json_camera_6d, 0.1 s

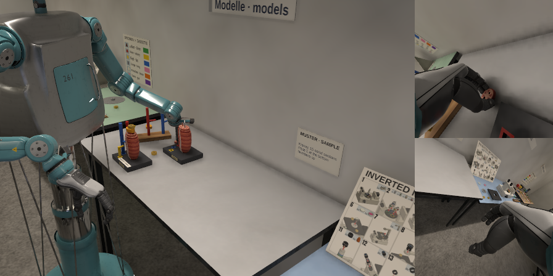R -303 206 943, 1 91 41, 97 9 -23, 65, tips 15 7 125, 21 87 126, 4 87 125. L -143 9 1778, 0 91 42, 2 42 -91, 24, tips 15 -24 124, 21 -63 125, 4 -64 125. Base. Camera 750, 0 -91 -41
{"right": {"position": [-0.303, 0.206, 0.943], "rotation": [0.245, -0.397, 0.885, 0.970, 0.092, -0.227], "gripper": 0.065, "thumb": [0.015, 0.007, 0.125], "index": [0.021, 0.087, 0.126], "middle": [0.004, 0.087, 0.125]}, "left": {"position": [-0.143, 0.009, 1.778], "rotation": [1.000, -0.006, 0.024, 0.025, 0.419, -0.907], "gripper": 0.024, "thumb": [0.015, -0.024, 0.124], "index": [0.021, -0.063, 0.125], "middle": [0.004, -0.064, 0.125]}, "base": [0.000, 0.000, 0.000]}

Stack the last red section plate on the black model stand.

{"right": {"position": [-0.303, 0.206, 0.943], "rotation": [0.245, -0.397, 0.885, 0.970, 0.092, -0.227], "gripper": 0.065, "thumb": [0.015, 0.007, 0.125], "index": [0.021, 0.087, 0.126], "middle": [0.004, 0.087, 0.125]}, "left": {"position": [-0.143, 0.004, 1.776], "rotation": [1.000, -0.007, 0.024, 0.025, 0.420, -0.907], "gripper": 0.009, "thumb": [0.016, -0.038, 0.121], "index": [0.021, -0.055, 0.123], "middle": [0.005, -0.059, 0.124]}, "base": [0.000, 0.000, 0.000]}
